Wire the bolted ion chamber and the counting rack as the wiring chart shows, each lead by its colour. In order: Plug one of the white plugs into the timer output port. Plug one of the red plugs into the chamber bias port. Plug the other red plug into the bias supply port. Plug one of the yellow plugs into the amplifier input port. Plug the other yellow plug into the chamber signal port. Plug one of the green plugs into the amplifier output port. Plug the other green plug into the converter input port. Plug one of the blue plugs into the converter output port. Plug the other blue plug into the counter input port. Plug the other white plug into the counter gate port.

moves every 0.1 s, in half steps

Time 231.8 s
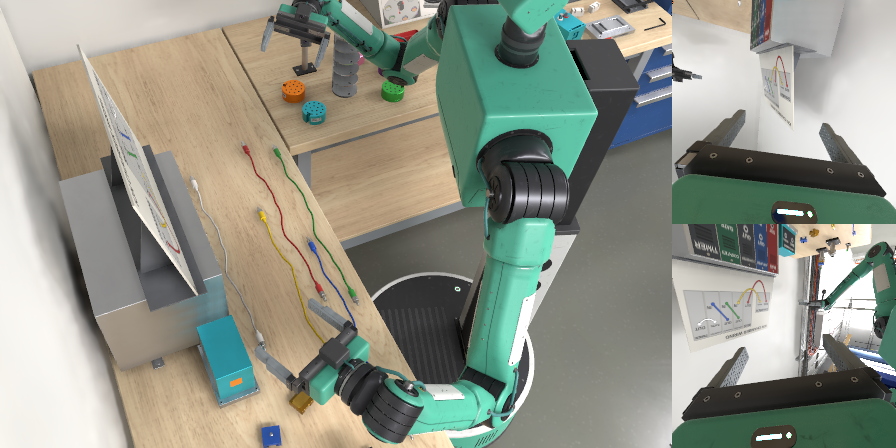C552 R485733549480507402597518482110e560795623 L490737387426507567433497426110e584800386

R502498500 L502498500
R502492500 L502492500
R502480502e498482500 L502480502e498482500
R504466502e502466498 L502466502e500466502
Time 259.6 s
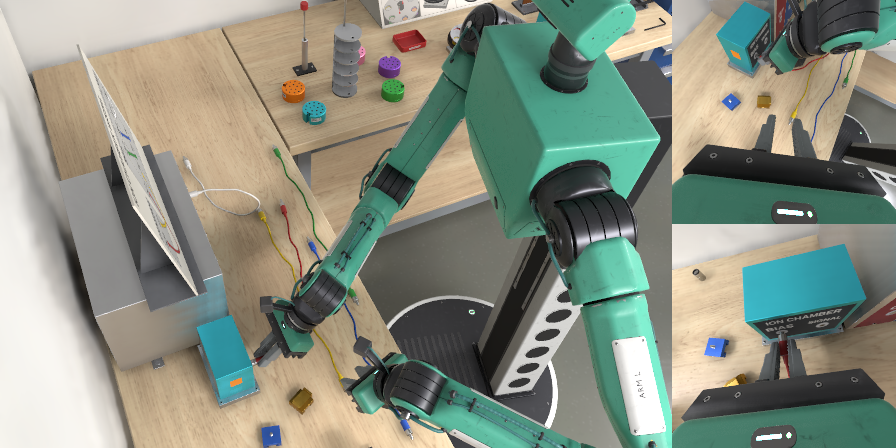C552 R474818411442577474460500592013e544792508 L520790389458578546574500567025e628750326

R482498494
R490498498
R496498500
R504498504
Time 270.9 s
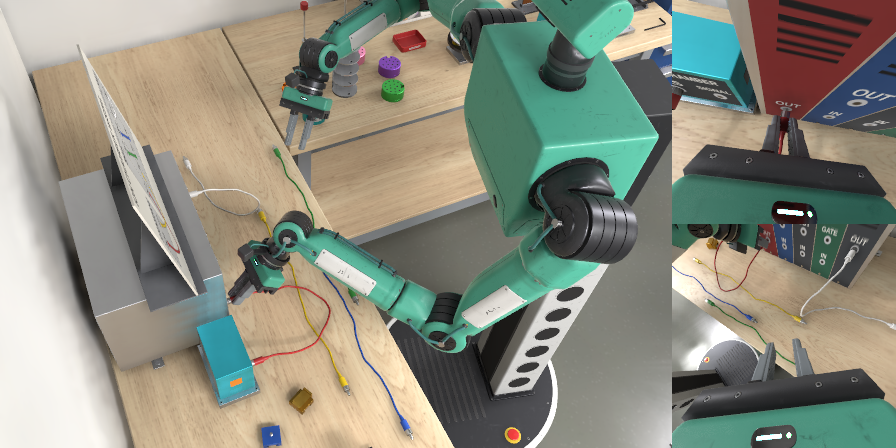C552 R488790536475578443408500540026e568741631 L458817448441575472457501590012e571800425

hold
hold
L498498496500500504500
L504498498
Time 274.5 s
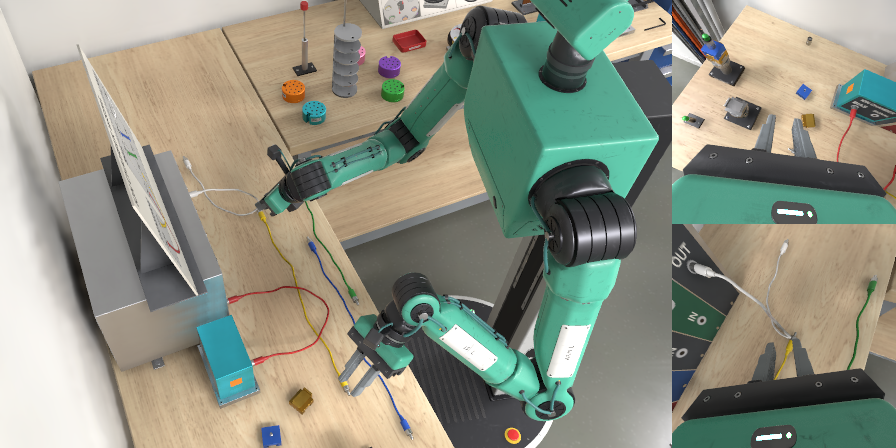C552 R470813512449577538559499580026e557801557 L518790385451578462438500579025e616806392

R498528500500538500500
R498530502500536500500
R500532504500536500500
R502528506500538500500
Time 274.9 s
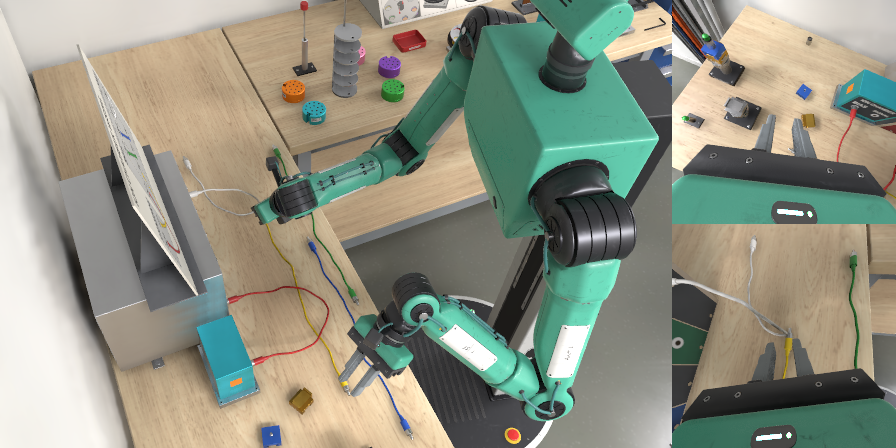C552 R469820512461577551579499561026e556802547 L518790385451578462438500579025e616806392

R504524506500538502500
R504516506500532502500e501502454
R504510506500524500500e507502450
R504504504500514500500e507502466
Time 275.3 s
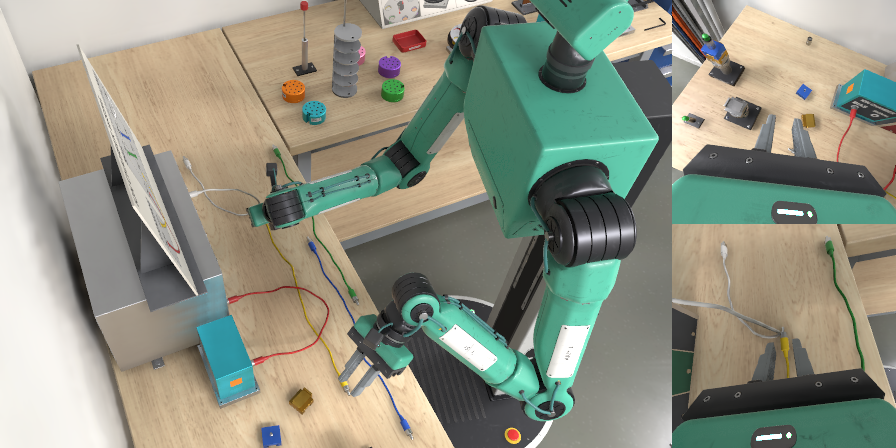C552 R470823513473577558591500542026e556803537 L518790385451578462438500579025e616806392

hold
hold
hold
hold
hold
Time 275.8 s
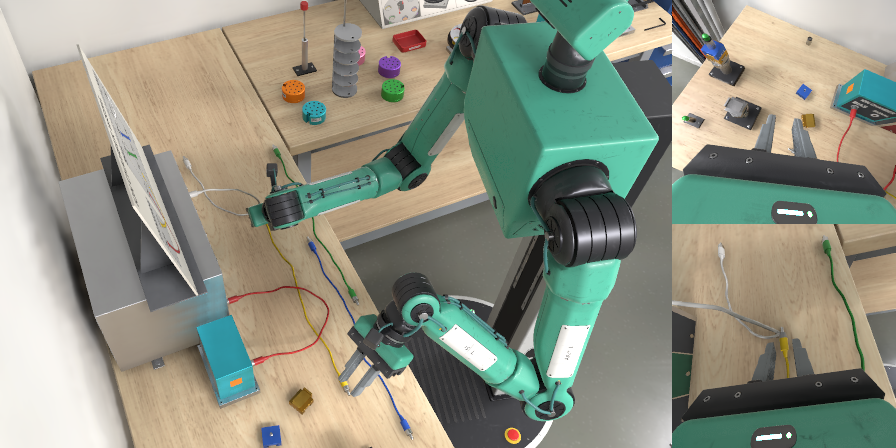C552 R470823513473577558591500542026e557803536 L518790385451578462438500579025e616806392

R500498504 L502500504
hold
hold
hold
R498504506
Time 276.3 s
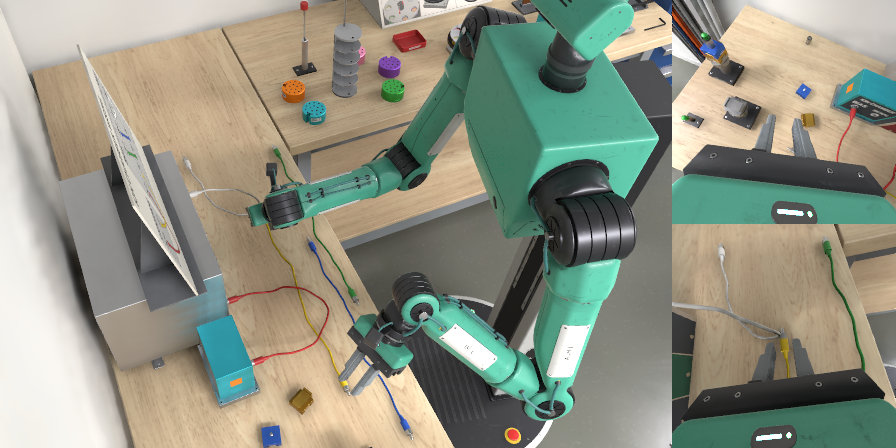C552 R469823514473577558591500542026e557803536 L518790385451578462438500579025e616806392

R496510512e506502488
R494520514500502500500e515504478
R496528510e512504484
R500524506
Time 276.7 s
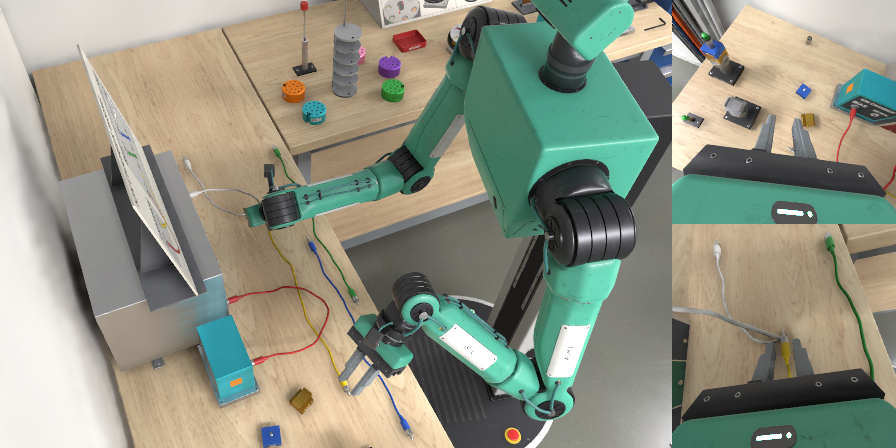C552 R468827516474577559591500541026e559804534 L518790385451578462438500579025e616806392

R502516504
R502508502
hold
hold
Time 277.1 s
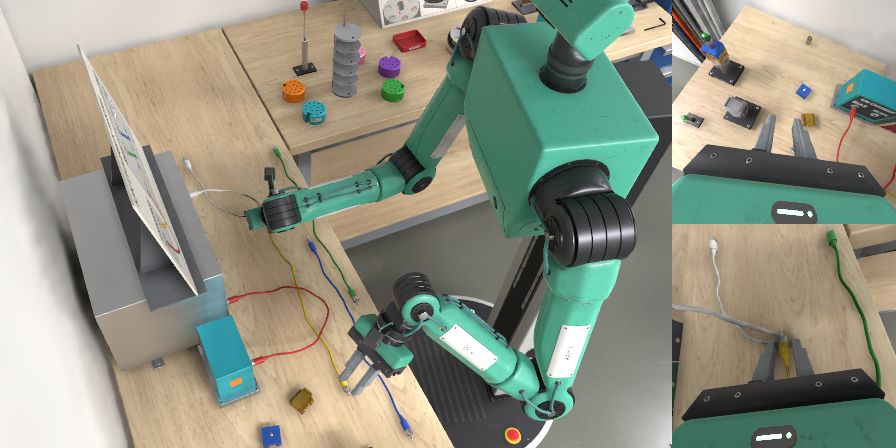C552 R468830516473576559591500541025e560804534 L518790385450578462438500579025e616806392

R502500500500500500475
hold
hold
hold
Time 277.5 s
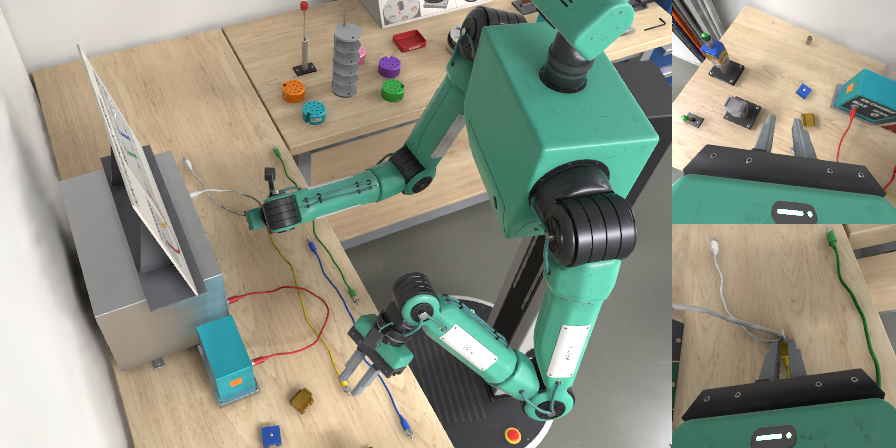C552 R468829516473576559591500541013e560804534 L518790385450578462438500579025e616806392

hold
R502502502
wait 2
R504498494498490498500
R508492486500478500500
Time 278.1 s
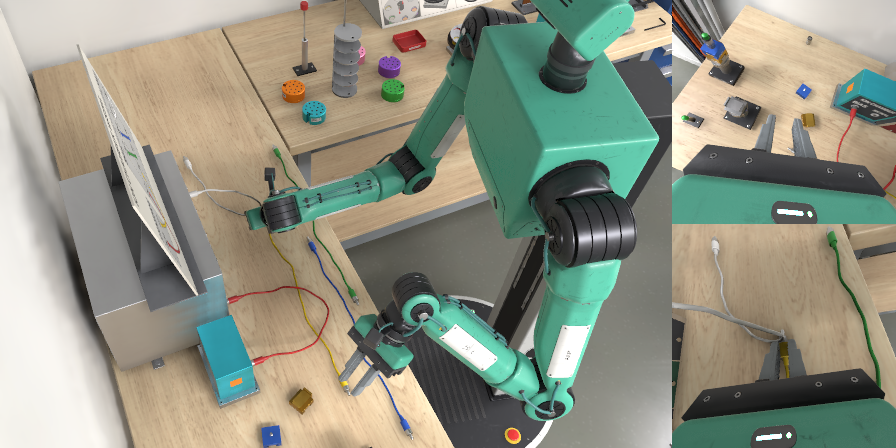C552 R468829515472576558590500543013e560804534 L518790385451578462438500579025e616806392

R515480476500470500500
R519470466500466502500
R519464460500464502500
R515462460500462500500
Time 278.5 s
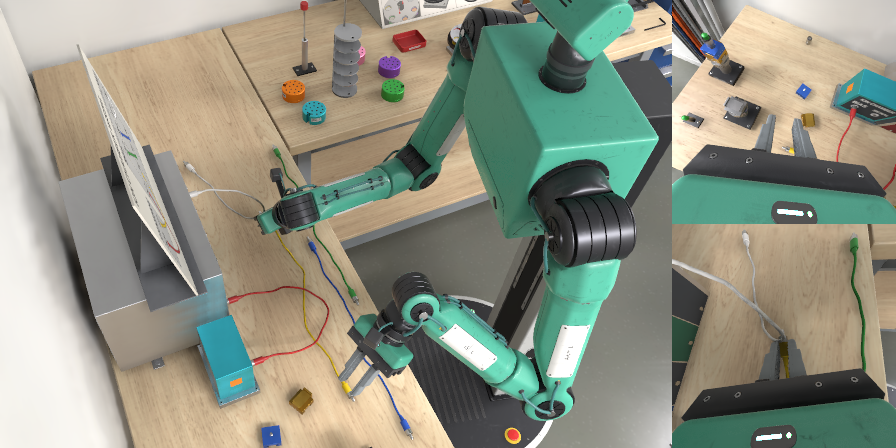C552 R471824509458576550577500564013e564806539 L518790385450578462438500579025e616806392

R511462460500462500500
R509462458500462500500e495498522
R505464458500464502500e489496520
R503464456500464502500e488494516
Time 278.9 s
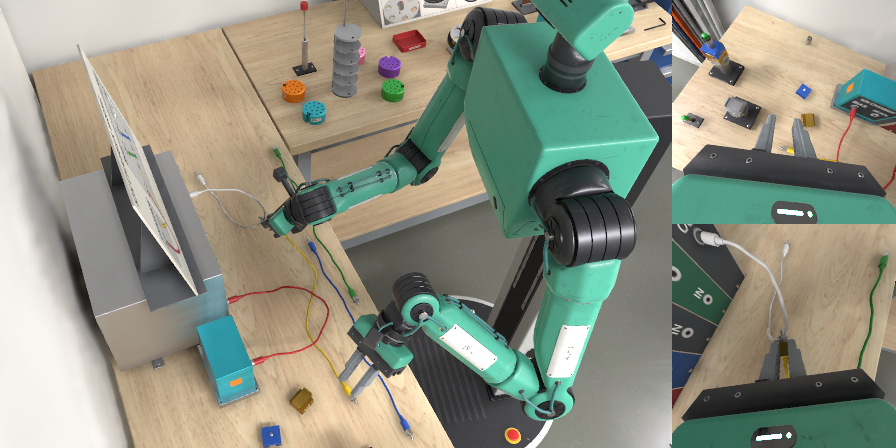C552 R473816500446576536556500583013e564805543 L518790385450578462438500579025e616806392

R499466452500462502500
R497470450500462500500
R491478448500464500500
R487484444500462502500
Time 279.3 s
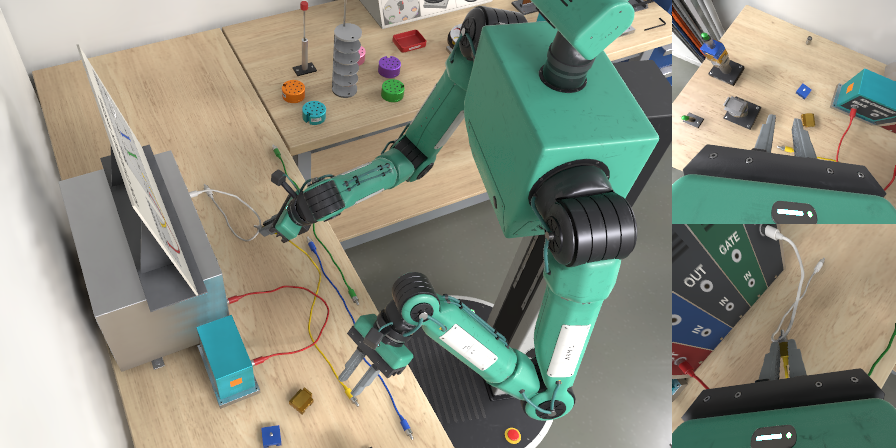C552 R472811489438576521532500595013e560804545 L518790385451578462438500579025e616806392

R485496444500462502500
R481504447500462502500
R477512451498464500500
R475516453498464500500e470488515
